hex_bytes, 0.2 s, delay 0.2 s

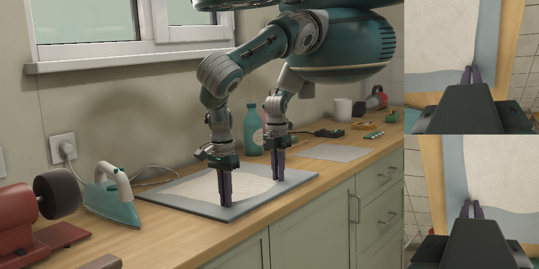R 211 408 1311, -1 100 0, -74 -1 67, 10. L 34 408 1116, 0 100 1, 74 1 -67, 6. Camera 433, -1 19 98, 100 8 0

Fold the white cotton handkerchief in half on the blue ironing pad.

8017FF7FD7FE803810F81800800800800800800EA8
